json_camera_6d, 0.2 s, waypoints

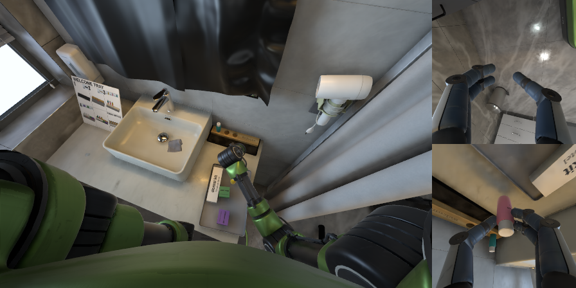R 73 56 878, -18 17 97, -84 48 -24, 21, tips 0 -19 144, 12 20 146, -12 19 146. L -475 473 822, -34 43 83, 75 66 -3, 30, tips 0 24 145, 12 -23 146, -12 -23 146. Base. Camera 1692, 0 -49 -87
{"right": {"position": [0.073, 0.056, 0.878], "rotation": [0.508, 0.860, -0.057, -0.842, 0.481, -0.245], "gripper": 0.021, "thumb": [0.000, -0.019, 0.144], "index": [0.012, 0.020, 0.146], "middle": [-0.012, 0.019, 0.146]}, "left": {"position": [-0.475, 0.473, 0.822], "rotation": [0.561, -0.617, 0.552, 0.754, 0.656, -0.033], "gripper": 0.030, "thumb": [0.000, 0.024, 0.145], "index": [0.012, -0.023, 0.146], "middle": [-0.012, -0.023, 0.146]}, "base": [0.000, 0.000, 0.000]}

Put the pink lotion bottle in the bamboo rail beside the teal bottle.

{"right": {"position": [0.070, -0.015, 0.913], "rotation": [0.413, 0.907, -0.082, -0.901, 0.394, -0.182], "gripper": 0.006, "thumb": [0.000, -0.003, 0.138], "index": [0.012, 0.006, 0.141], "middle": [-0.012, 0.006, 0.141]}, "left": {"position": [-0.476, 0.472, 0.823], "rotation": [0.561, -0.617, 0.552, 0.754, 0.656, -0.033], "gripper": 0.030, "thumb": [0.000, 0.024, 0.145], "index": [0.012, -0.023, 0.146], "middle": [-0.012, -0.022, 0.146]}, "base": [0.000, 0.000, 0.000]}
